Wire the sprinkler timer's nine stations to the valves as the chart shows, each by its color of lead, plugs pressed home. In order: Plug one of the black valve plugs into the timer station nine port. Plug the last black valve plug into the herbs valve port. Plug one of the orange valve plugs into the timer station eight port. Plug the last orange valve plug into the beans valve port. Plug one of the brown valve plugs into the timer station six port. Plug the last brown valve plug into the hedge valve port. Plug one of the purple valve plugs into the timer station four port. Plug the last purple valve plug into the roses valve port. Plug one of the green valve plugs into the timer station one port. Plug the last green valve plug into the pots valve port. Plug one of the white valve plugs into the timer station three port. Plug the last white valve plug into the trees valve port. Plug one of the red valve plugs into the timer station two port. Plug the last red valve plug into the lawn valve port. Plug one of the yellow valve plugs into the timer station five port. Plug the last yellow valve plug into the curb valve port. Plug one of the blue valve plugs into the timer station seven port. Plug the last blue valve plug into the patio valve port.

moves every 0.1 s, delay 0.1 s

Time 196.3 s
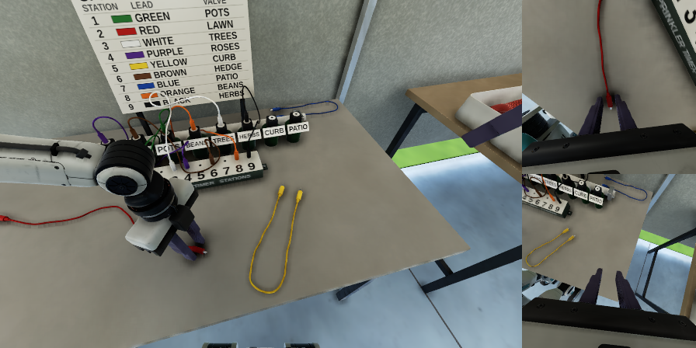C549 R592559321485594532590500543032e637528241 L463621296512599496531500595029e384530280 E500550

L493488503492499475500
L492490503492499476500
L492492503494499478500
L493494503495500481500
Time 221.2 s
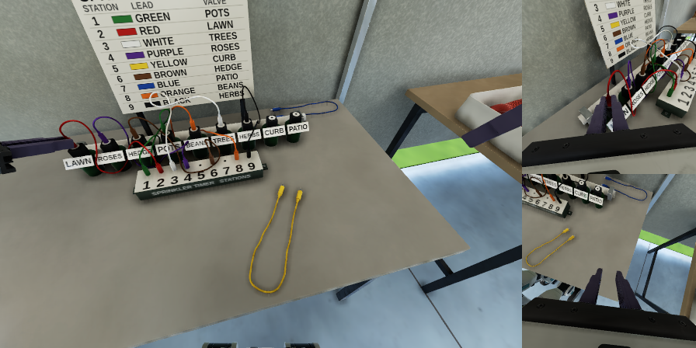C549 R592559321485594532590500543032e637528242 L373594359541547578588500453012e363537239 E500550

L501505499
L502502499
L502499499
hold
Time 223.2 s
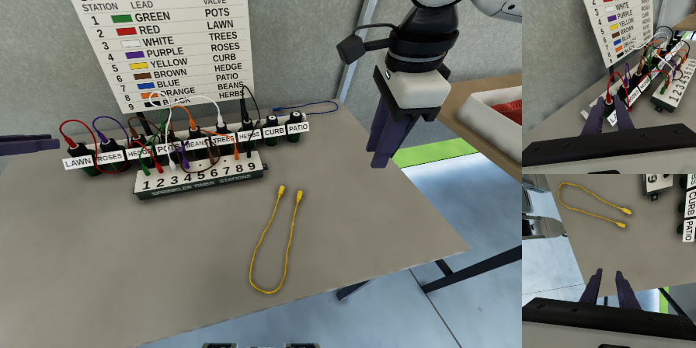C549 R554574323515599500506499600032e610516284 L370587352540553575588499453024e363536232 E500550

R465512503502473488500e457488522 L502464470486499507500
R465512503503473488500e457488518 L515466471484499508507
R465513503504474488500e457490515 L532471473483499509500
R465513503506474489500 L547477475483500509500
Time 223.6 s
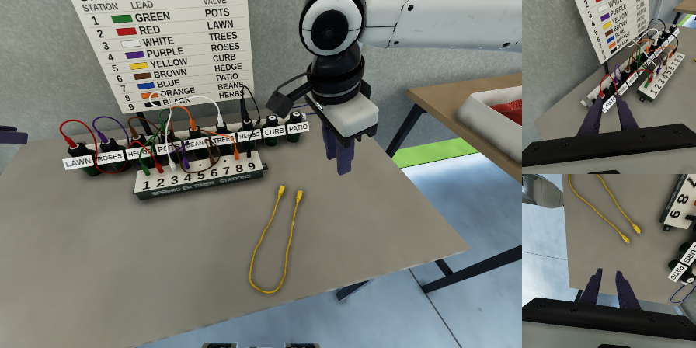C549 R539580325532594512466500594032e591512295 L373572339532571563589500454032e363536224 E500550

R465514503507473490500 L555480476483500508500
R467516503507473490500 L556481476483499508500
R470520503508474491500 L553483478484500507500
R473524503510474492500 L547485481486500506500
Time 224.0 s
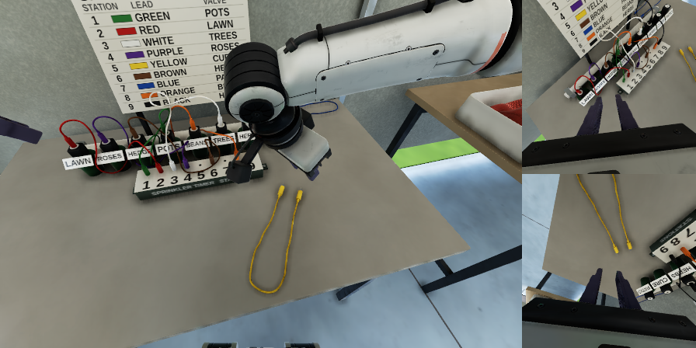C549 R525585326538586533435500576032e572511300 L393564330522586546590500456032e363533231 E500550

R477528503510474493500 L535489486490500504500
R480530502510476494500e479508503 L523494490493501502500e504489519
R484531504508480496500 L512498495496501501500
R489532506506485498500
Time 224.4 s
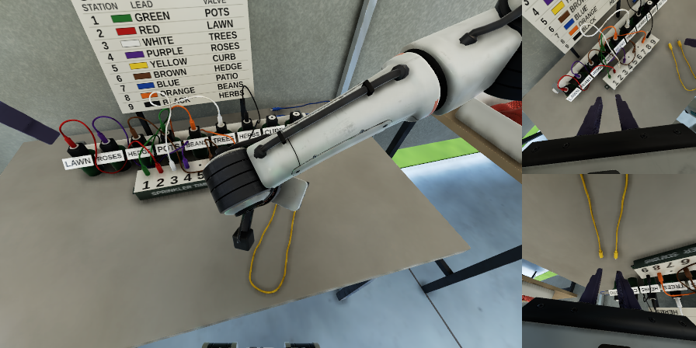C549 R514599328528574561409500542032e561515302 L409559323515594532590500457032e365529243 E500550

R496530508503492499500
R500526508501497500500
R502518506
R502511503
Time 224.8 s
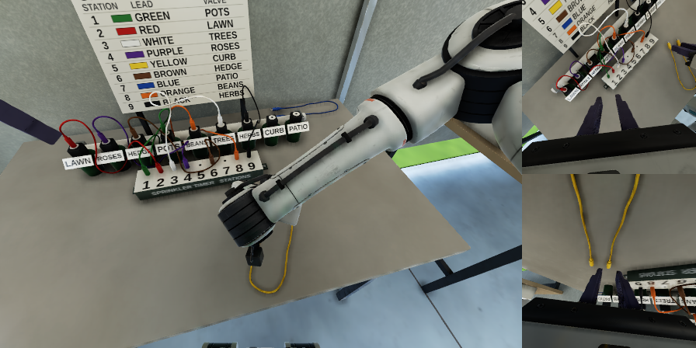C549 R512610331523571567405500532032e557522303 L409559323515594531590500457032e365528244 E500550

R501506502
hold
hold
hold
R502505505497500501496
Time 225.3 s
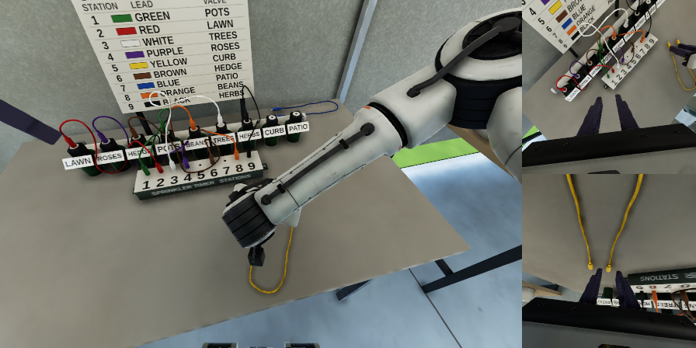C549 R513614332522571567405500532032e557524303 L409559323515594531590500456032e365528244 E500550

R504512510495500502494
R505515511495500502500
R504515510496500501500
R503512508497500501500
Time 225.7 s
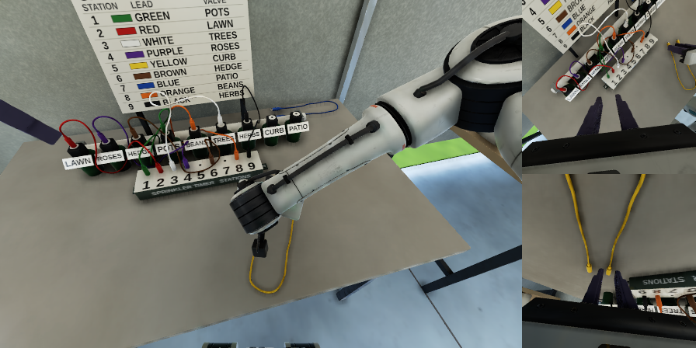C549 R514618335521575563405500532026e561525304 L409559323515594531590500456032e365528244 E500550

R503507507
R502503504
hold
hold
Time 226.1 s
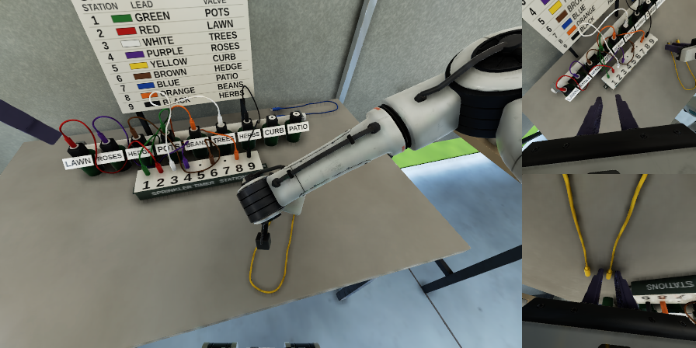C549 R515621338520577561405500532026e563527304 L409559323515594531590500456032e365528244 E500550

R500501501500500500474
hold
hold
hold
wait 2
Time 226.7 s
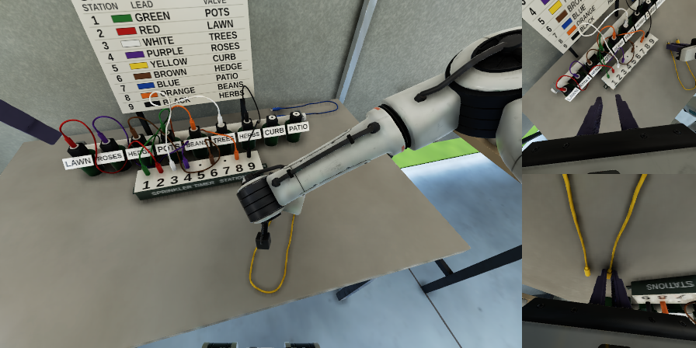C549 R515621338520577560405500532011e563527304 L409559323515594531590500456032e365528244 E500550

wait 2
R500497500
R500491500499501500500
R497482501497506501500
R495476502494511503500
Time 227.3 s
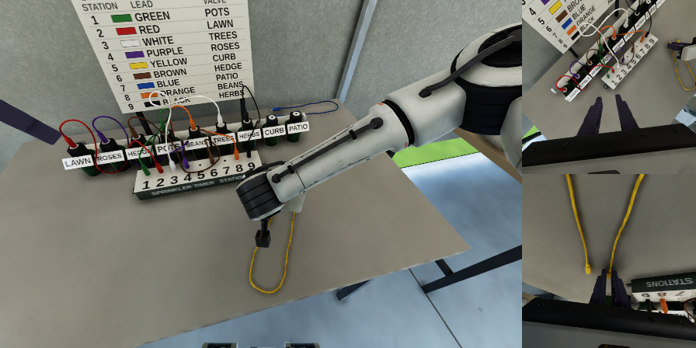C549 R515619338521578559406500534011e563526304 L409559323515594531590500456032e365528244 E500550

R493473502490516505500
R492471503488521507500
R491470502487524509500e498489498
R492470500487525511500
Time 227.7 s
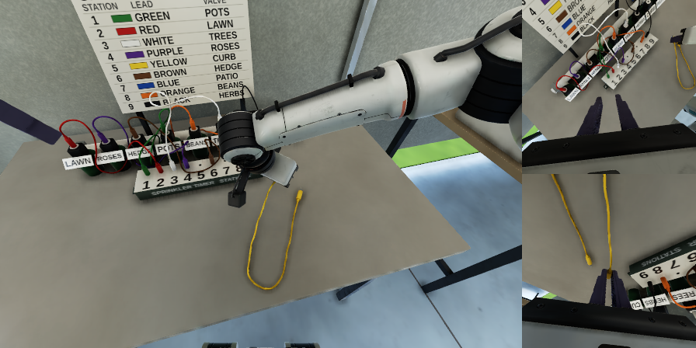C549 R512606339527588539419499558011e563522303 L409559323515594531590500456032e365528244 E500550

R493468500488525512500
R494469500489525513500
R494469500491525514500
R495470499492526515500
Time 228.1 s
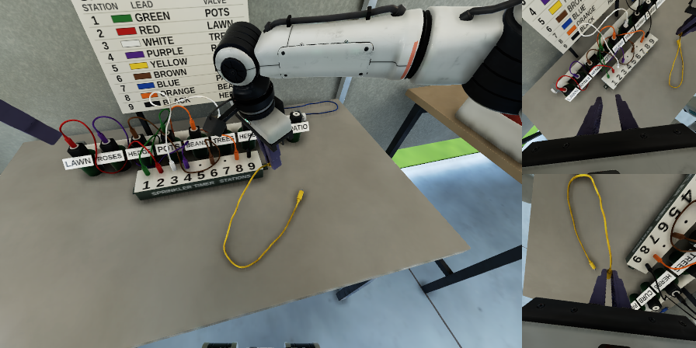C549 R509592339519597513447499585011e564519303 L409559323515594531590500456032e365528244 E500550

R494470499494526516500
R491472500495525516500e517495497
R486478501497525516500e516496497
R480485502498525517500e515500498
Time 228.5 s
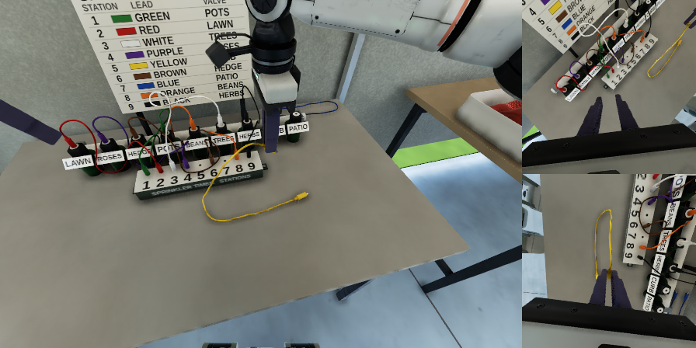C549 R506581339500600501479499598011e571517302 L409559323515594531590500456032e365528244 E500550

R473493503500525518500
R468498504502525517500
R466500504504525517500
R465500504505525517500
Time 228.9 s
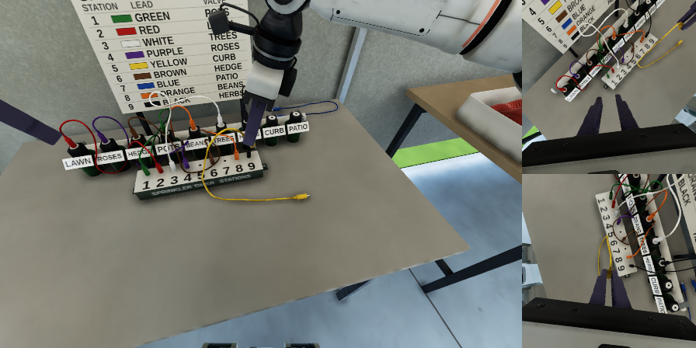C549 R493577340473596508523498597011e576519301 L409559323515594531590500456032e365528244 E500550

R466500505507526516500e504499499
R466501505508526515500e499495499
R465501505510525515500
R467503505511524514500
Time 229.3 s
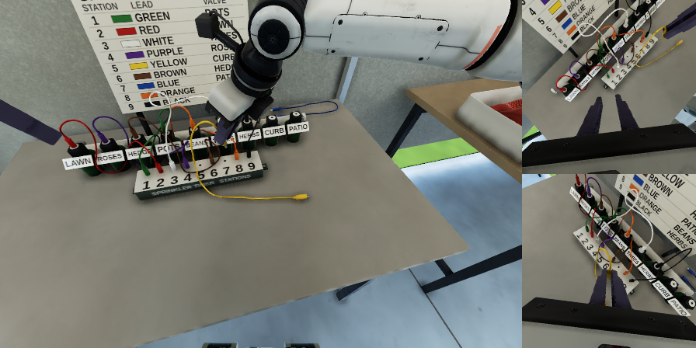C549 R477577342459585532559498580011e578519301 L409559323515594531590500456032e365528244 E500550

R470508506511523512500 L500500500
R474515507510520510500
R481525508507515507500
R488534508504509504500
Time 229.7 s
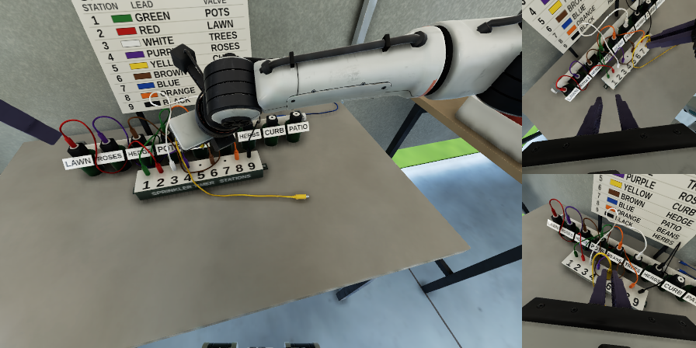C549 R466581345460573555580498560011e567520303 L409559323515594531590500456032e365528244 E500550

R492541508502504502500e486525503
R494542508e490524502
R494534509e491522501 Le500498500
R493524511e490516501
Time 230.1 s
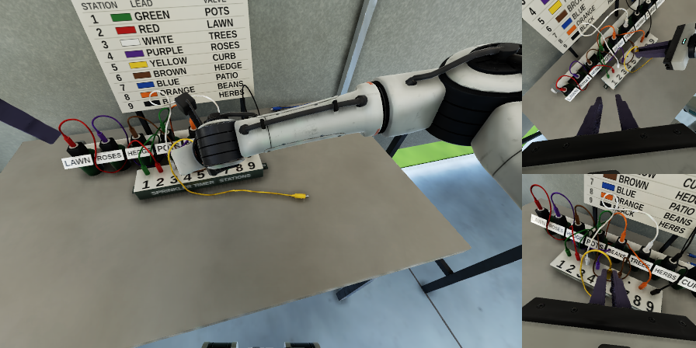C549 R461597348462569561585499553011e560530304 L409558323515594531590500456032e365528244 E500550

R492514512
R493505512
R494501508
R497500505
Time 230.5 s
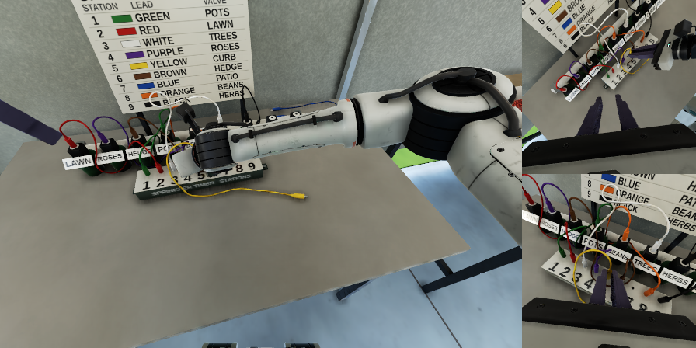C549 R458605354462569561585499553011e555536304 L409559323515594531590500456032e365528244 E500550

R498500503
hold
hold
hold
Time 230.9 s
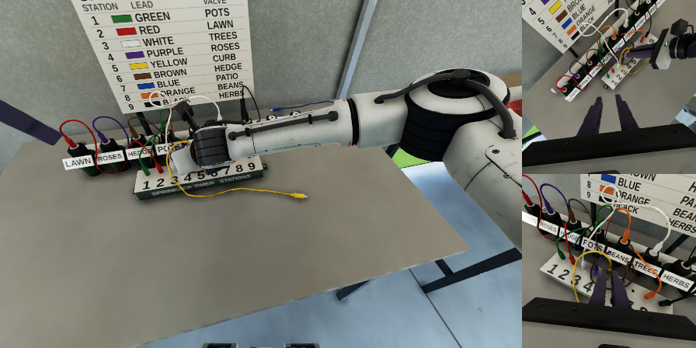C549 R457605355462569561585499553011e554536304 L409559323515594531590500456032e365528244 E500550

hold
hold
hold
hold
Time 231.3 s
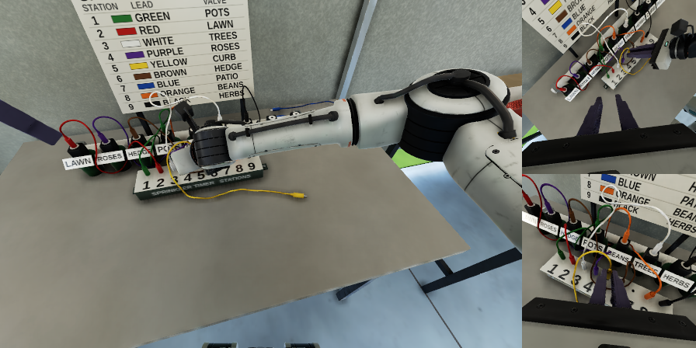C549 R457605355462569561585499553011e554536304 L409559323515594531590500456032e365528244 E500550

hold
hold
hold
hold
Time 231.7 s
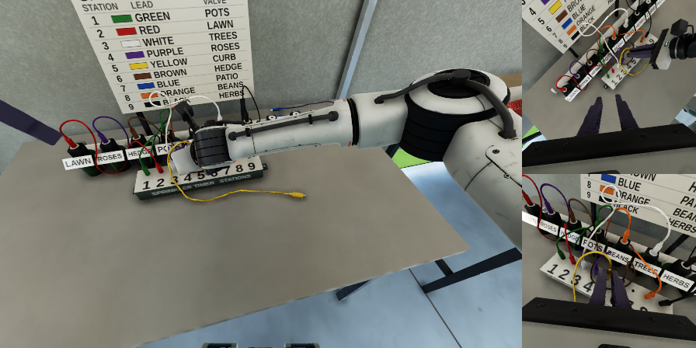C549 R457605355462569561585499553011e554536304 L409559323515594531590500456032e365528244 E500550

hold
hold
hold
R500503501
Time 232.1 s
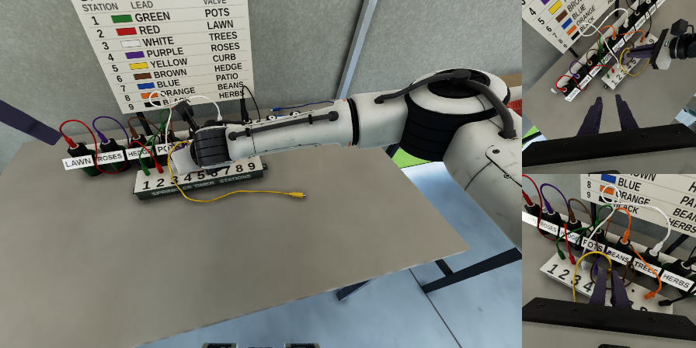C549 R457605355462569561585499553011e554536304 L409559323515594531590500456032e365528244 E500550

R500507501
R499509501
R499508501
R500509500500500500500
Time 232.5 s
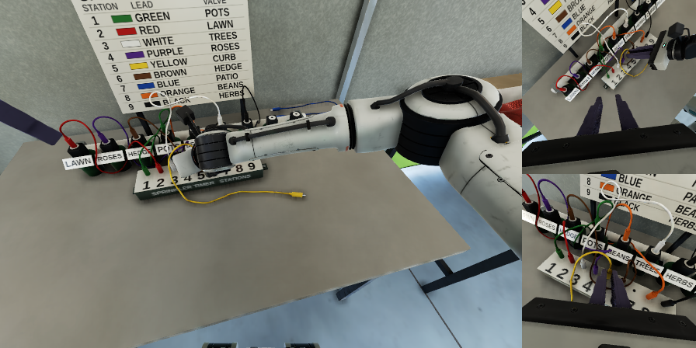C549 R457607355462569562585499553011e554538304 L409559323515594531590500456032e365528244 E500550

R501512500
R501513499
R501514499
R500514499
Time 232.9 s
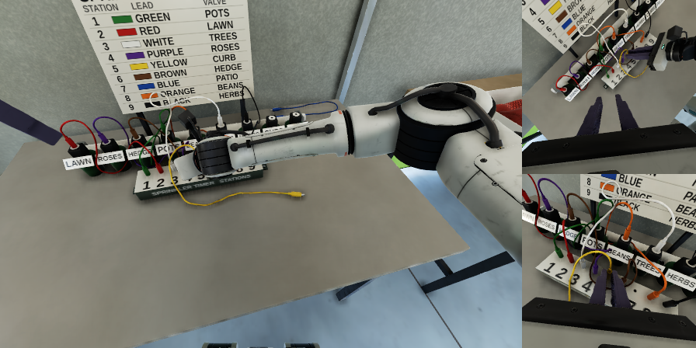C549 R456609356461567563585499553011e554540304 L409559323515594532590500456032e365528244 E500550

R500511499
R500509499
R500506499e497497500
R501503499
R501501500
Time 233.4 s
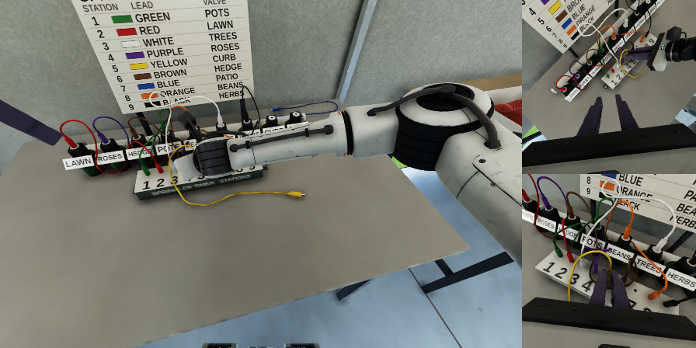C549 R456609356462568563585499553011e553540304 L409559323515594531590500456032e365528244 E500550

hold
R500501500
hold
hold
R500504500
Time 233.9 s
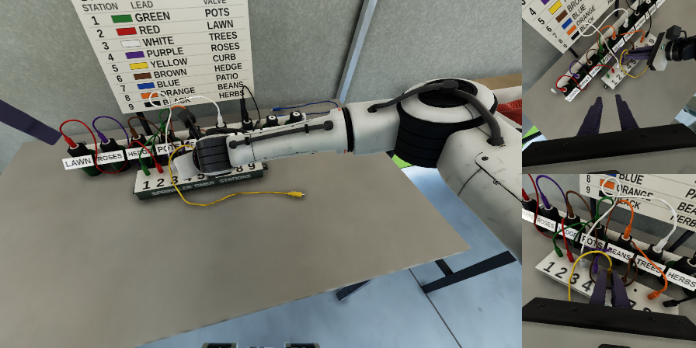C549 R457609355462569562585500553011e553539304 L409559323515594531590500456032e365528244 E500550

R500507500
R500510500
R500513499
R501514499
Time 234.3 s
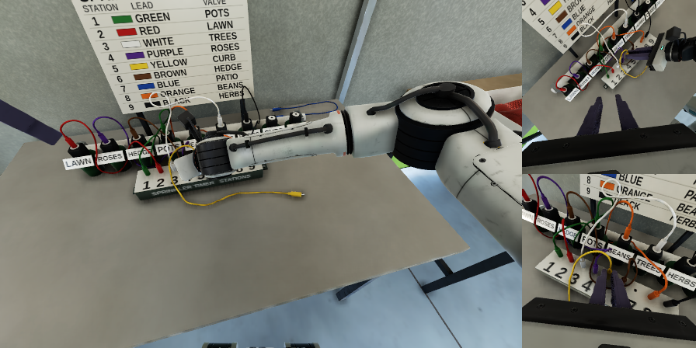C549 R456609356462568563585499553011e553540304 L409559323515594532590500456032e365528244 E500550

R501513499
R501511499
R501508499
R501505500
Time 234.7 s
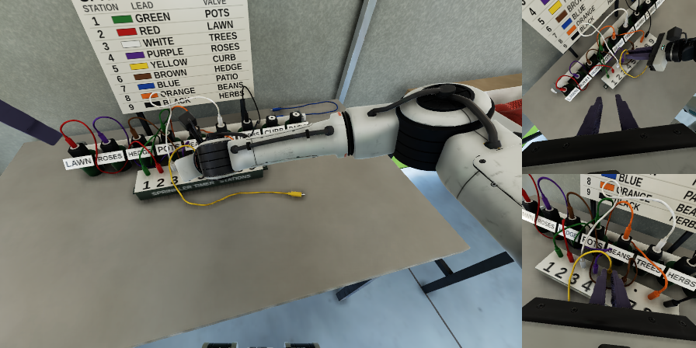C549 R456609356461567563585499553011e554541304 L409559323515594532590500456032e365528244 E500550

R501503500
R501502500
hold
hold
R501503499503500501500
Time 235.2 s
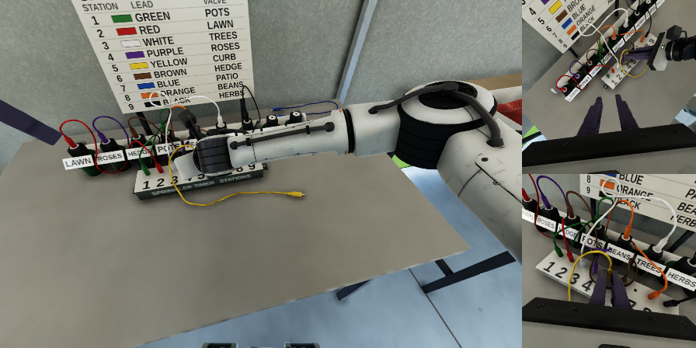C549 R457609355462569562585500553011e554540304 L409559323515594531590500456032e365528244 E500550

R501504498506500503500e503505500
R501507499e501505500
R501510500
R501511500
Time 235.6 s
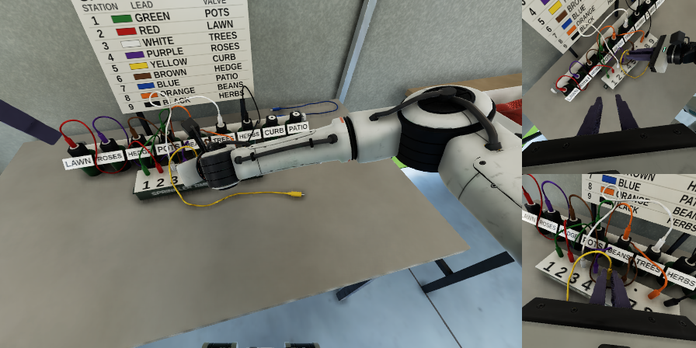C549 R457609355459563566585499553011e555541304 L409558323515594531590500456032e365528244 E500550

R501510500
R501508500
R500505500
R500502500
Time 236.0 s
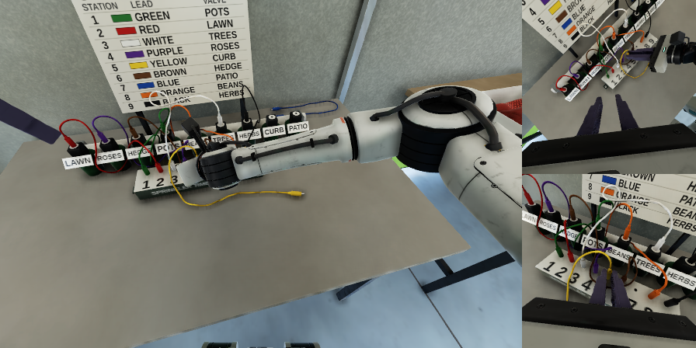C549 R457609355459563566585499553011e555541304 L409558323515594531590500456032e365528244 E500550

R500500500499501500500
R500499500
hold
hold
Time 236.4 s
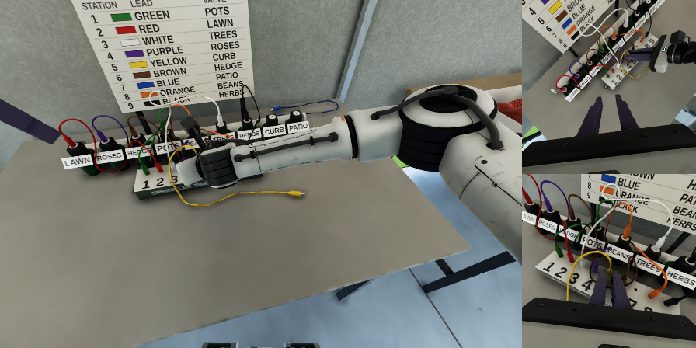C549 R457609355460564566585499553011e555541304 L409558323515594531590500456032e365528244 E500550

hold
hold
R500498500
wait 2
R500498500500500500514
R500498500500500500512
hold
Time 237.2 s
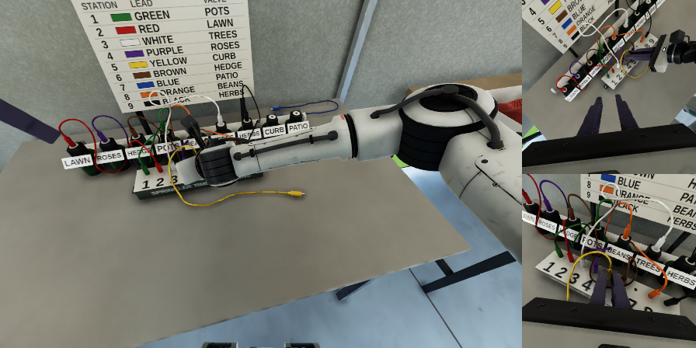C549 R457609355460564565585500552011e555541304 L409558323515594531590500456032e365528244 E500550

hold
hold
hold
R501500499
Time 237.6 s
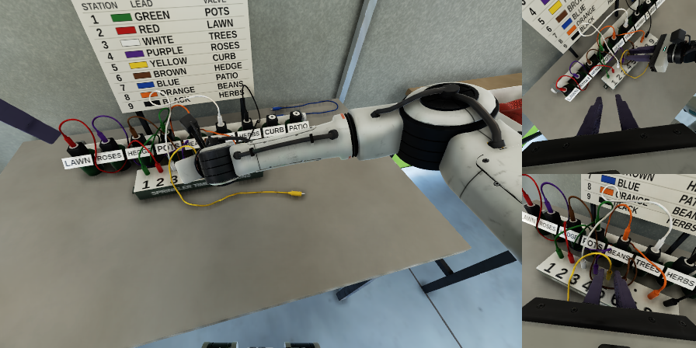C549 R457608355460564566585499553023e555540304 L409558323515594531590500456032e365528244 E500550

R502498496
R505491493
R507484489
R510475484498500499500e511479501 Le500500501
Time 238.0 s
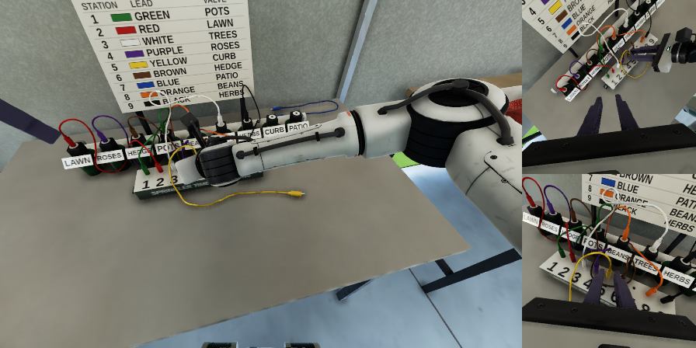C549 R458605353460564566585499552023e556539304 L409558323515594531590500456032e365528244 E500550

R513466479497500498500e512469500
R518461478496501497505
R526461480495501497500
R535465483495501497507
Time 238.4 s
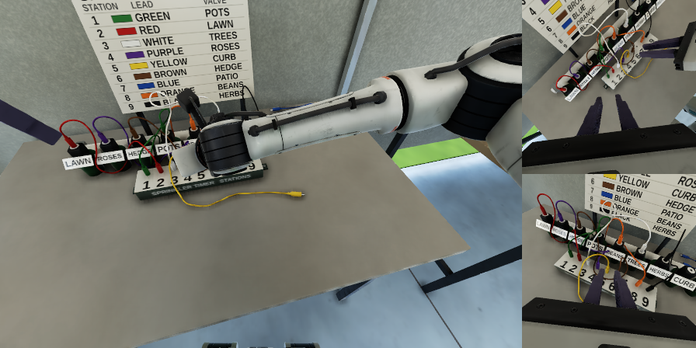C549 R465590344462568563585499552026e563528304 L409559323515594531590500456032e365529244 E500550

R546473485494502496500e539475491
R554480487494502496500e546477486
R559485489494501497500e553483481
R561488490494501497500
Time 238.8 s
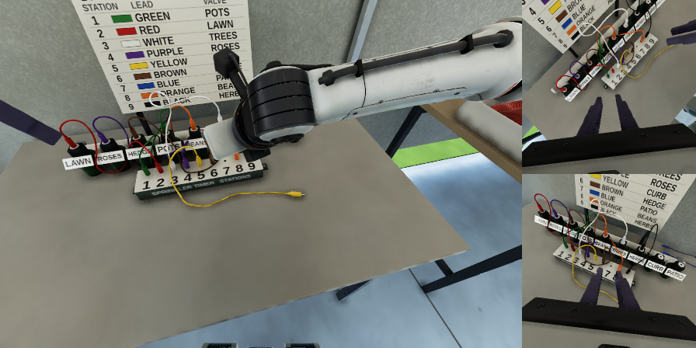C549 R486579338467574558586499550030e580517300 L409559323515594531590500456032e365528244 E500550

R563488492494502496500
R564488492493502496505
R564488490493501496500e551497462
R564489489494501496500e546499459
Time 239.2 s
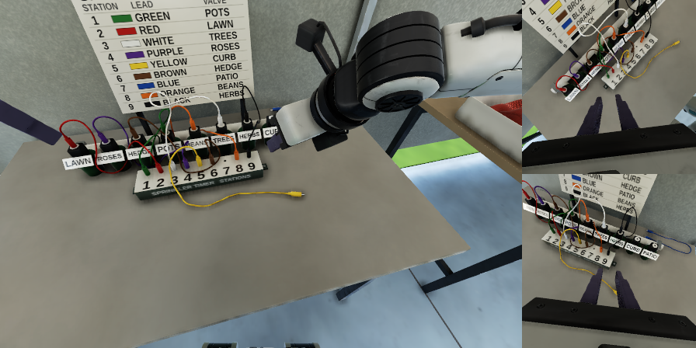C549 R510574334471580553587500549030e604515288 L409559323515594531590500456032e365529244 E500550

R563490489494502496500e541504459
R562490490494502496497e537508458
R563490490494502496500e532510457
R564490490493502497500e527512457
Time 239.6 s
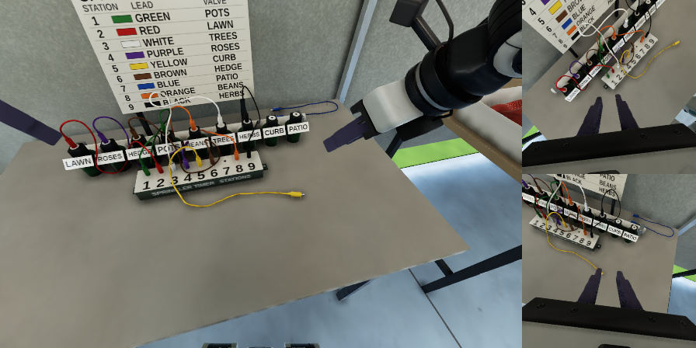C549 R541568329476586546588499547035e623516269 L409559323515594531590500456032e365529244 E500550

R564489491493501497500
R564488493494501496500
R563487494494502496500
R560487493494502496500
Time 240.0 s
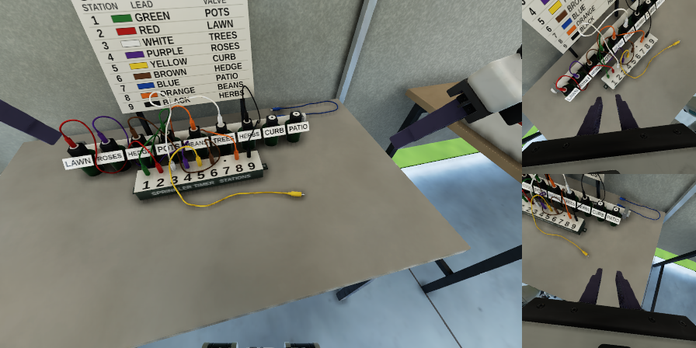C549 R565564325480590540589500546032e634522251 L409559323515594531590500456032e365529244 E500550

R554489493494502497500
R542492494495501498500
R528495496497501498500
R516498497
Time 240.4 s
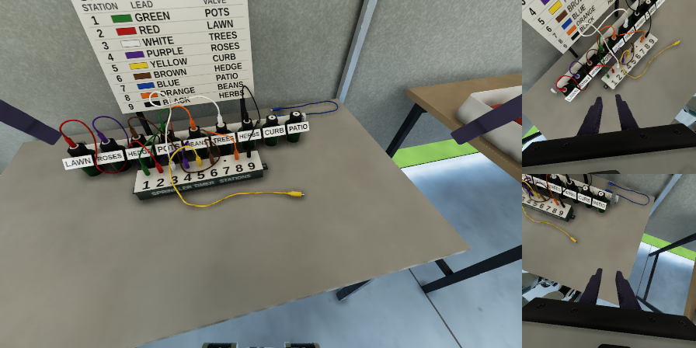C549 R588559322484593533590500544032e636526243 L409559323515594531590500456032e365529244 E500550

R507499499
hold
hold
hold
hold
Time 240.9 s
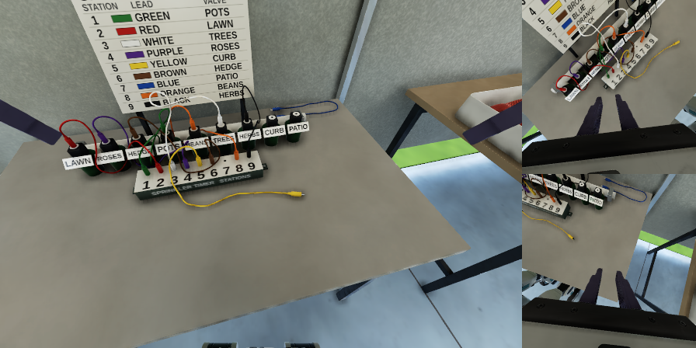C549 R592558322485594532590499543032e637526242 L409559323515594531590500456032e365529244 E500550

hold
R500501500
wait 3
B500500503
B500500512
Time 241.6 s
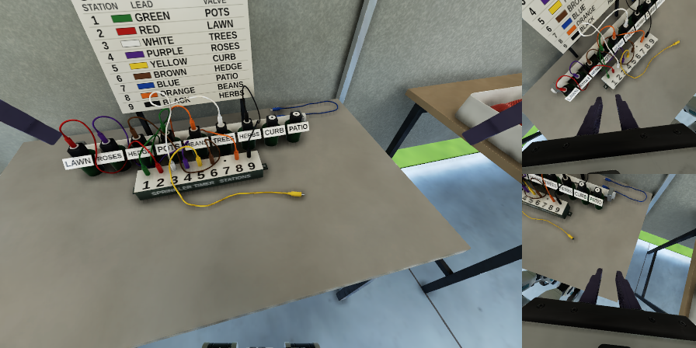C549 R592558322485594532590499543032e637526242 L409559323515594531590500456032e365529244 E500550

B500500524
R499500501 L499500499 B500500536
B500500546
R499500501 B500500555
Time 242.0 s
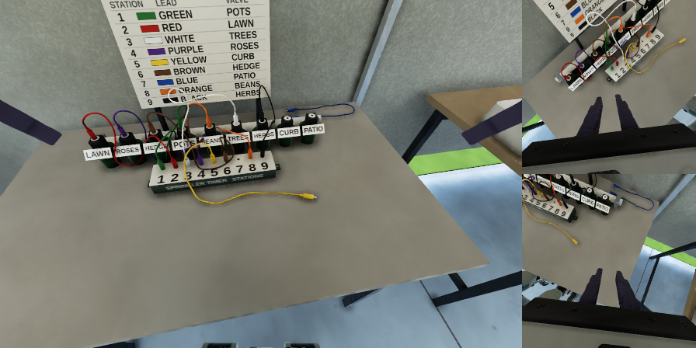C549 R592558322485594532590499543032e637526242 L409559323515594531590500456032e365529244 E500550

R499500500 L499500500 B500500563
R499500500 B500500570
B500500574
L500500499 B500500575
